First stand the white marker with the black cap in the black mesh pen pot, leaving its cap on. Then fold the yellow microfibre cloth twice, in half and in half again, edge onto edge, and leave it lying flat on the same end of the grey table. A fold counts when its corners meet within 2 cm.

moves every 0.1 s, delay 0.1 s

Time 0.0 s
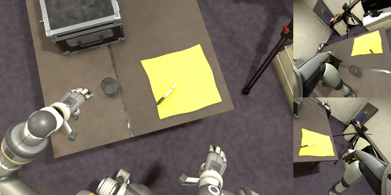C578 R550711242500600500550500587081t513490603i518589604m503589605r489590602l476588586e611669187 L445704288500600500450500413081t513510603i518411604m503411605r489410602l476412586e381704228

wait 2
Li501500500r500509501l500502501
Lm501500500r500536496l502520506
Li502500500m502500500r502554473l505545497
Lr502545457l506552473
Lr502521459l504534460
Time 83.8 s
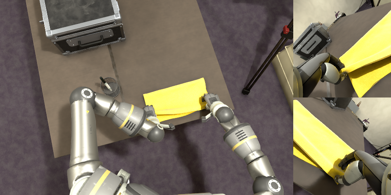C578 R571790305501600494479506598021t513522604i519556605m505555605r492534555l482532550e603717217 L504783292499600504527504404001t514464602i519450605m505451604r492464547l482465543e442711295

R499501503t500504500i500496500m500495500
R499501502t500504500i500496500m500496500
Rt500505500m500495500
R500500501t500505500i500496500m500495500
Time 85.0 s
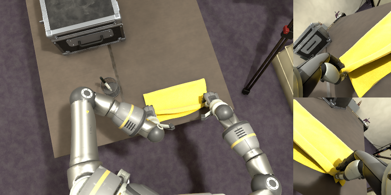C578 R571790307501600493479507597004t513527606i521542606m506544607r492534555l482532550e601716219 L504782292499600504527504404001t514464602i519450605m505451604r492464547l482465543e442711295

Rt502529489i496490495m499487493l500500498
Rt503530488i496489495m498486493r500500497
Rl501500498
Rr500500498l501501498
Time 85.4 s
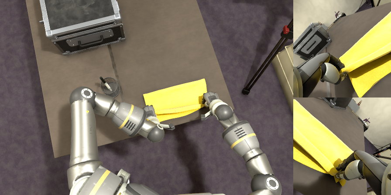C578 R571790307501600493479507597000t512529606i521540605m503543606r492534553l482533548e601716219 L504782292499600504527504404001t514464602i519450605m505451604r492464547l482465543e442711295

Rt503530488r500500498
Rt502529489l500500499
R500501499501500500500t501521492i496494497m498492495r499500500
R500501497502500500500t500513496i497498499m499496497r500500502l500500501
R501501496502500501500t500503498i498504500m500503499r500499503l500500502
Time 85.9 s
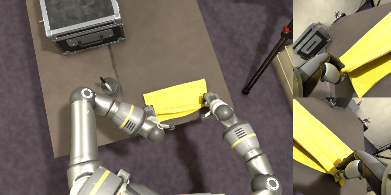C578 R571790307501600494479506598000t513530606i522542606m506544607r492534551l482533546e601716218 L504782292499600504527504404001t514464602i519450605m505451604r492464547l482465543e442711295

R501501495502500501500t501505498i499500500m500499499
R501501494502500501500t501503498i499503499m500502499r500500502e505498494
R501501494502500500500t500504498i499500499m500500499l500500501
R502501494t500501498i499504499m500504499r500500501l500500501
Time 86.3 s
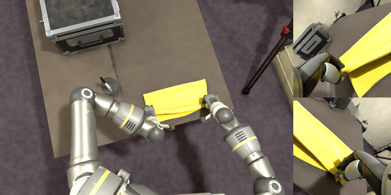C578 R571790305500600497479503598004t512530605i520546606m505546606r492533554l482533548e603716216 L504782292499600504527504404001t514464602i519450605m505451604r492464547l482465543e442711295

R501501495501500501500t500502498i500502499m500501499r500500501l500500501
R501501496501500501500t500499498i500505498m500505499l500500501
R501499496501500500500t500498499i500504499l500500501
R501492498501500500500t500494499i500507499m500507499
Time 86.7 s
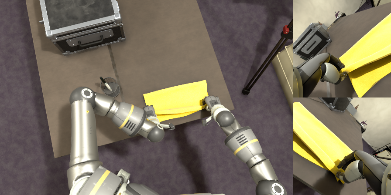C578 R572790303500600499479501598007t513530603i520550605m505550605r492533555l482533549e605716214 L504783292499600504527504404001t514464602i519450605m505451604r492464547l482465543e442711295

R501486501501500500500t500494501i500506500m500506500
R501484507502499498500t500492502i500506501m500506501 L500500500
R501487513502498496500
R502490518503497495500t500492501i500505501m500505501
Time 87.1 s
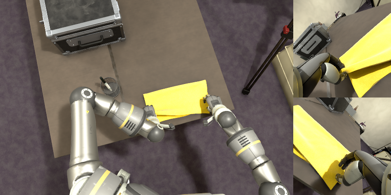C578 R573786303501600501478500598021t512524604i520558604m505557604r492534555l482533550e607714213 L504782292499600504527504404001t514464602i519450605m505451604r492464547l482465543e442711295

R503492520504497494500t500497500i500501500m500501500
R504493521504496494500t500495500i500504500m500504500
R504493521504496494500t500499500i500500501m500501500
R503494519504497495500t500496500i500504500m500504500
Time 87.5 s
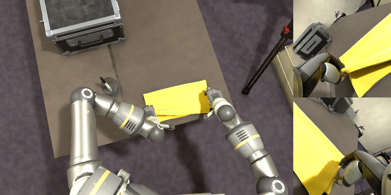C578 R574782312509599506474497596031t512518605i520561605m505561605r492534555l482533550e603712218 L504783292499600504527504404001t514464602i519450605m505451604r492464547l482465543e442711295

R503495514504498495500t500494500i500506500m500506500
R502497508t500490500i500509500m500509500
Rt500489500i500511500m500511500
Rt500488500i500511500m500511500
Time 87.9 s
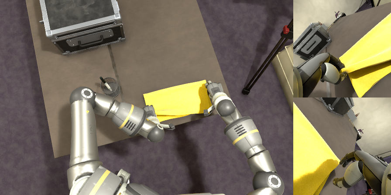C578 R575780318515598511470494595044t512512605i520568605m506568605r492534555l482533550e601711222 L504783292499600504527504404001t514464602i519450605m505451604r492464547l482465543e442711295

hold
hold
R499502493500503502500t501500500i500499500m500499500
R497504485500505504500t501506500i500496500m500496500
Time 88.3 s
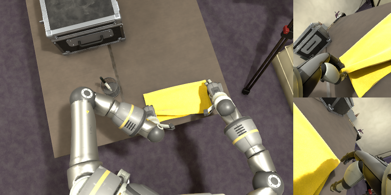C578 R575780318515598511470494595066t512500605i520578605m506578605r492534555l482533550e601711222 L504783292499600504527504404001t514464602i519450605m505451604r492464547l482465543e442711295

R497505481501507505500t501500500i500499500m500499500
R497505481501507505500t500502500i500497500m500497500
R497505481501507505500t500503500i500495500m500495500
R497505481501507505500t500505500i500495500
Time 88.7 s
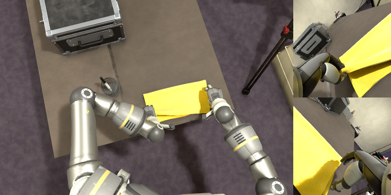C578 R574782311510599511479491597061t513502605i520576605m506576605r492534555l482533550e605715215 L504783292499600504527504404001t514464602i519450605m505451604r492464547l482465543e442711295

R496505481501507505500t500503500i500495500m500495500
R497505481501508505500t500504500i500495500m500495500
R497507482500508505500i500495500m500495500
R497509485500506505500i500495500m500495500
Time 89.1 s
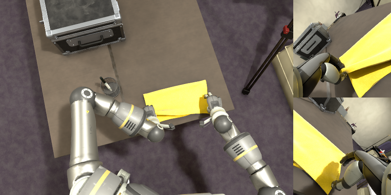C578 R572784303504599512491488599050t513507605i520569605m505569605r492534555l482533550e607720207 L504783292499600504527504404001t514464602i519450605m505451604r492464547l482465543e442711295

R498511489500504503500t500503500m500497500
R499512493t500504500
R499513497
R499512499t500504500i500498500m500498500
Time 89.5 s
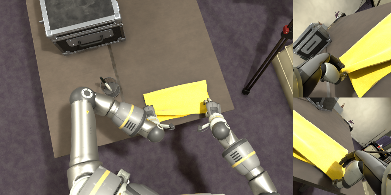C578 R571788298500599512498488599042t513510605i520565605m505565605r492534555l482533550e608724203 L504783292499600504527504404001t514464602i519450605m505451604r492464547l482465543e442711295

R500508501t499505500i500496500m500496500
R500502504i500495500m500495500
R500500505t500505500i500495500m500495500
R500500505499500500500t500506500i500495500m500495500
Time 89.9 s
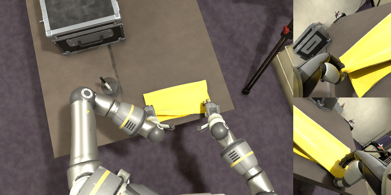C578 R571791298500599512498488599034t512515605i520561605m505561605r492534555l482533550e606726203 L504783292499600504527504404001t514464602i519450605m505451604r492464547l482465543e442711295

R500499505497500500500i500495500m500495500
R500499505496500500500t500506500i500495500m500495500
R500499505496500500500t500506500i500495500m500495500
R500499505496500500500t500506500i500495500m500495500
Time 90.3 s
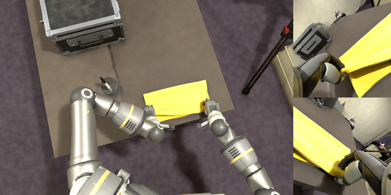C578 R571791300500600508498492600021t513521605i520555605m505555605r492534555l482533550e606724206 L504783292499600504527504404001t514464602i519450605m505451604r492464547l482465543e442711295

R500500504497500500500t500506499i500495500m500495500
R500501502498500500500t500506499i500495500m500495500
R500500501t500506500i500495500m500495500
Ri500494500m500495500
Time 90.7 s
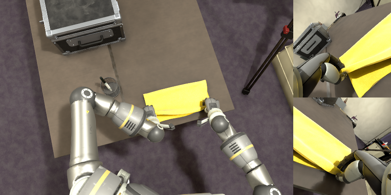C578 R571791302500600504498496600009t513527604i520549606m505549605r492534555l482533550e605723209 L504783292499600504527504404001t514464602i519450605m505451604r492464547l482465543e442711295

Rt500505500i500494500m500495500
Rt500507499i500493499m500494499
Rt500509499i500492498m500493499
Rt500504499m499492499
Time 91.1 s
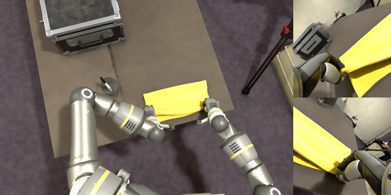C578 R571790302500600504498496600004t513529606i521545606m506546606r492534555l482533550e605722210 L504783292499600504527504404001t514464602i519450605m505451604r492464547l482465543e442711295

R500501500t500509498m499495498
Rt501519494i496491497m498491495r500500499l500500499
Rt502527490i495489495m499488493r500500497l500500498
R500500500t503530488i494487494m499486492l501500498
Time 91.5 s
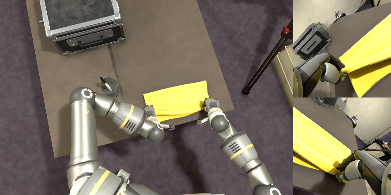C578 R571790302500600504498496600002t512528606i522541605m505544607r492534555l482533549e605722210 L504783292499600504527504404001t514464602i519450605m505451604r492464547l482465543e442711295

R501495505500498500500l501501498 L501500500
R501489510500496500500t503528488m502490494r500500498l501501498 L502499501
R501485513500495500500i494488495r500500498
R502484514500495500500r500500498l500500498 L502499501
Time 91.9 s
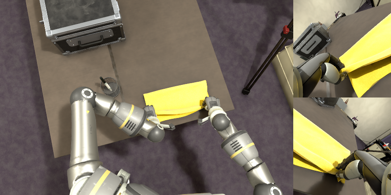C578 R571788304500600504495496600000t513530606i522541605m504541606r492534552l483534547e605721211 L504782292499600504527504404001t514464602i519450605m505451604r492464547l482465543e442711295

R503487514500495500500r500500498l500500498 L503499501
R502491514500495500500i496486494r500500498 L503499501
R501495509r500501498l500500498 L502500501
R500497504500499500500
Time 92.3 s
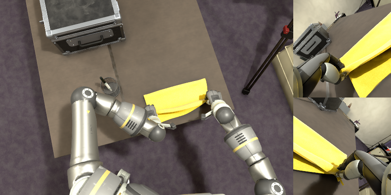C578 R572783310500600504487496599000t514531606i519542605m506541606r492534550l482534545e604716216 L505782293499600504527504404001t514464602i519450605m505451604r492464547l482465543e443711295

Ri494488494l500501499
R500500500r499501499
hold
hold
Rr500501499
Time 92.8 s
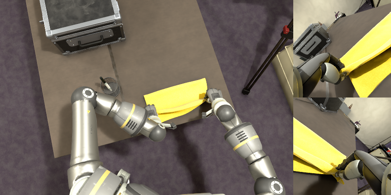C578 R572782311500600504487496599000t515530606i522540605m506541606r491535547l482535543e603716216 L506782293499600504527504404001t514464602i519450605m505451604r492464547l482465543e443711295

hold
Rt500522491i495493497m498493495r500500501l500500501
Rt499509496i498501499m499502498r500498503l500500503
Rt498499498i498509500m499509499r500498506l501498506
Rt499498498i500511501m499510500r500499506
Rt499497499i499511500m499509501
Ri499507499m500505501r500500503
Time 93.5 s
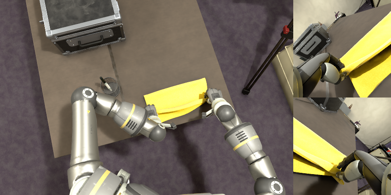C578 R572782311500600504487496599004t513530605i521545606m505546604r492534552l482534547e603716216 L506782293499600504527504404001t514464602i519450605m505451604r492464547l482465543e443711295

Rt500499500i499501499m500501500l500500501
Rm500499500
Rt500503500
Rt501509498i500496499m500496498r500500498l500500499
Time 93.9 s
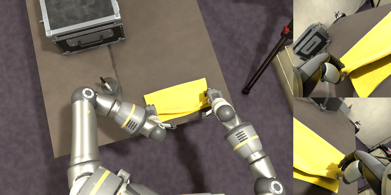C578 R572782311500600504487496599013t513527604i520552605m505552605r492533556l482533550e603716216 L506782293499600504527504404001t514464602i519450605m505451604r492464547l482465543e443711295

Rt501515495i499494498m500494497l500500498
Rt501513495i499494498m500494497r500500497
Rt500506498i500497499m500497499l501500498
Rt500500501i500500501m500499500r500500498l501500498
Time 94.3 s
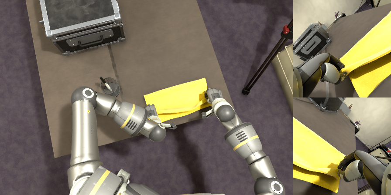C578 R572782311500600504487496599000t514537602i519548604m505548603r492533554l482533549e603716216 L506782293499600504527504404001t514464602i519450605m505451604r492464547l482465543e443711295

Rt500498502m500501501r500500498
Rt500497501r500500498l500500498
Rt500497501r500500498
Rt499497501i501500500m500500501r500501499l500501499
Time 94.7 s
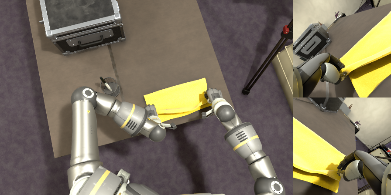C578 R572782311500600504487496599000t513537602i519548604m505548604r492533551l483533546e603716216 L506782293499600504527504404001t514464602i519450605m505451604r492464547l482465543e443711295

Rt499497501i501501500m500500501l500501500
Rt499492502i501504501m500503501r500501504l500499505
Rl500499505
hold
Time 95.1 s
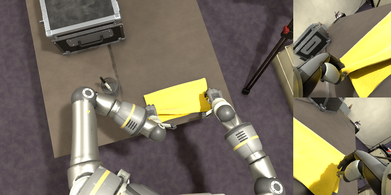C578 R572782311500600504487496599006t512531604i520550605m505549605r492534552l482533548e603716216 L506782293499600504527504404001t514464602i519450605m505451604r492464547l482465543e443711295

Rr500500502
R502495498 L501502499
R506484494 L505507496
R511472488 L507512494
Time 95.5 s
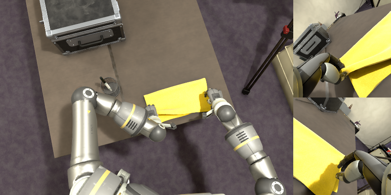C578 R573781310500600504487496599011t512528605i520551605m505551605r492534555l482533550e604715216 L506783293499600504527504404001t514464602i519450605m505451604r492464547l482465543e444711295

R515464481500501500500 L506513494
R518463473499503500500 L504512496e509505500
R521467467499507501500 L502511498
R523473463499510501500 L501508500i499509497m500508497r500500501
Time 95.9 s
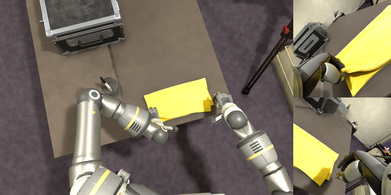C578 R578768303500600504489496599011t512528605i520551605m505551605r492534555l482533550e612708208 L508788291499600504527504404001t514464602i519450605m505451604r492464547l482465543e447715295

R523477460499512500500e520484461 L500504498t500494498i500506498m500505498r500501502l500500501
R523478459499512500500 L501501497t499505501i501500500m500498500r500502505l501502505
R523478459499512500500 L502500495t498513502i501495500m500493500r500502507l501502506
R523479459499512500500 L502500494t498510502i500497500m500496500r500501506
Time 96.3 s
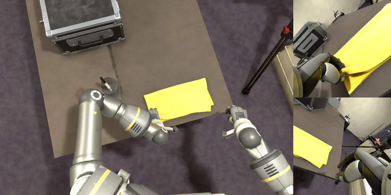C578 R589756284500600503507497600011t512528605i520551605m505551605r492534555l482533550e621702191 L509790290499600504527504404004t514466603i520450605m505450605r492466550l482466546e449716295

R523478459499511500500 L501500494t499511502i500494500m501494501l500500503
R523478459499511500500 L501500494501500501500t500504501i500498501m500498501
R523478459499511500500 L502501494t500505500i500495500m500495500r500500501l500500501
R523478460499512500500 L502501495501500500500t500506500i500493500m500493500
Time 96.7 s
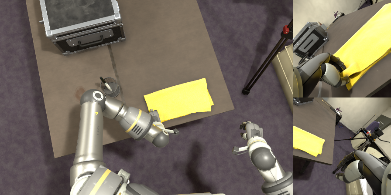C578 R599747266500600502524498597011t512528605i520551605m505551605r492534555l482533550e625696172 L509790287498600505527505404021t512477605i520444606m505444605r492466555l482467550e450717294

R522478460498512501500 Lt500509500i500491500m500491500
R522478460498511501500 L500497499i500493500m500493500
R523479460499511500500 L500488500
R521481463499511500500 L500481501
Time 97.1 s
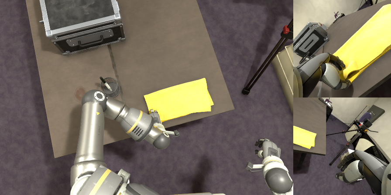C578 R609737249500600500540500592011t512528605i520551605m505551605r492534555l482533550e624691154 L510789286499600505527505404037t512486605i520435605m505435605r492466555l482467550e451718294

R516485471499508500500 L500480500e498488504
R510490482499505500500 L500484500
R505496492 L500491500
hold
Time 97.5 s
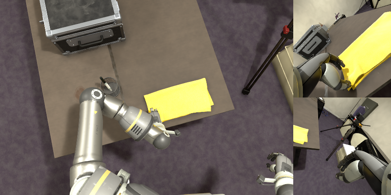C578 R615732238500600500550500587011t512528605i520551605m505551605r492534555l482533550e621687141 L510781286499600505527505404039t512486605i520435605m505435605r492466555l482467550e450714295

R500500500500500500500
R500500500
L505499501
L517498503
L531496506
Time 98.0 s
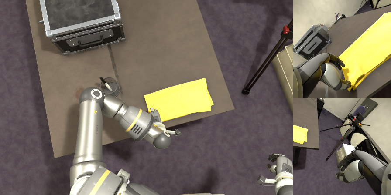C578 R615731238500600500550500587011t512528605i520551605m505551605r492534555l482533550e621687140 L510781286499600505527505404039t512487605i520435605m505435605r492466555l482467550e450713295

L542494508e536500501
L547494509e542499499
L550496509e543499496
L550497509e542500493
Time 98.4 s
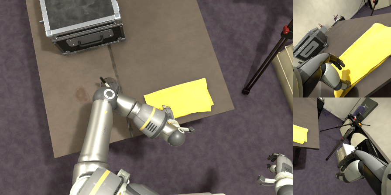C578 R615732238500600499550501587011t512528605i520551605m505551605r492534555l482533550e621687140 L526779290498600505527505404039t512487605i520435605m505435605r492466555l482467550e464714296

L550498508501503500500e541499491
L550501508502505500500t500501500i500499500m500499500e540499489
L550502509503506500500e539499487
L549504509503507500500e538500485
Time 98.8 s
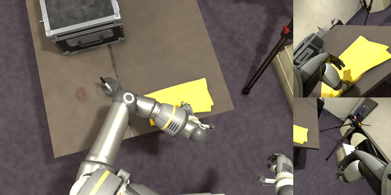C578 R615732238500600500550500587011t512528605i520551605m505551605r492534555l482533550e621687140 L545778293498600506524506403039t512487605i520435605m505435605r492466555l482467550e482713292

L548505508503508500500e536501483
L543506507502508500500e533501483
L533505506502506500500
L522503504
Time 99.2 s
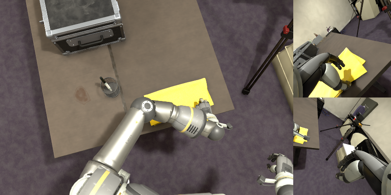C578 R615732238500600500550501587011t512528605i520551605m505551605r492534555l482533550e621687140 L568780297498599510513510401041t512487605i520434605m505434605r492466555l482467550e498714285

L510501502501502499500
hold
L499501501500500500500
L500501500
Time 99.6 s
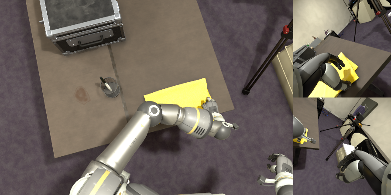C578 R615732238500600500550500587011t512528605i520551605m505551605r492534555l482533550e621687140 L574781298499599512509512401041t512487605i520434605m505434605r492466555l482467550e502714282

hold
L499503501
L497511503
L495517505
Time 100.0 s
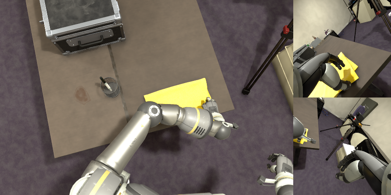C578 R615732238500600500550500587011t512528605i520551605m505551605r492534555l482533550e621687140 L574782298499599511510511401041t512487605i520434605m505434605r492466555l482467550e502714282

L496518505
L498515503
L499513501
L499509501t500496500i500503500m500503500
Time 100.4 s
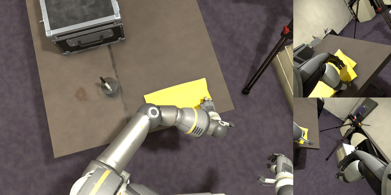C578 R615732238500600500550501587011t512528605i520551605m505551605r492534555l482533550e621687140 L572789300499599511510511401041t512487605i520434605m505434605r492466555l482467550e501718281

L499505503i500501500m500501500
L500501505498500500500t501489498i499505499m500504499r500500499l500500499
L500500506496500499500t502479495i499510498m500509498r500500497l500500498
L499499506496500499500t503471490i499515497m500514496
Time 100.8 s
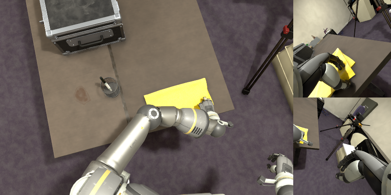C578 R615732238500600500550500587011t512528605i520551605m505551605r492534555l482533550e621687140 L572791301499599510510510401034t512483605i520436605m505436605r492466555l482467550e501719280

L499499506496500500500t502476491i499514497m500513496l501500498e498495504
L500499505497500500500t502484494i499511498m500511497r500500498l501500498
L500499506498500500500t501489496i499509498r500500498
L499500505t501488495i499510497m499508498r500500498l500500498
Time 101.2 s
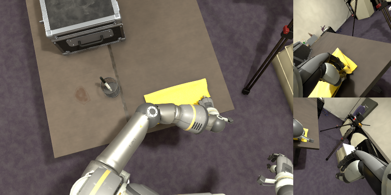C578 R615732238500600500550501587011t512528605i520551605m505551605r492534555l482533550e621687140 L572791303499600505510505401002t514462599i519447603m505448602r492466552l483467548e500718282

L500500503t501486493i499512496m499509497r500500498l500500498
Lm499510497r500500498
Lt502485493i499513496m500510496r500500498l500500498
Lm500510496r500499498
L500500501t502484493i498513496m500510496l500499499
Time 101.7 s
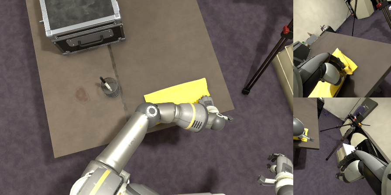C578 R615732238500600500550500587011t512528605i520551605m505551605r492534555l482533550e621687140 L571791305499600504510504401001t515463600i520448605m505449603r492466549l482467544e500718282

Lt501483492m499511496l500499499
Li497514495m499511495r499499499
Lt501482491i498515495m499512495l500499499
hold
Lt502481490r500499499
Lt502480490i497515494m500512494
hold
L500497501499499500500r500499500
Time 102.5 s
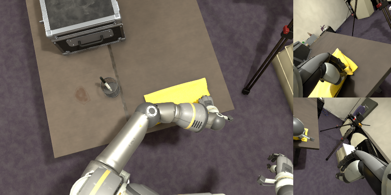C578 R615732238500600500550500587011t512528605i520551605m505551605r492534555l482533550e621687140 L571790305499600504510504401001t515463601i520449605m505451604r491464547l482465543e500718282

L500488503499497500500
L500481507500495500500m498512494
L501481510500494500500
L500485512500492500500
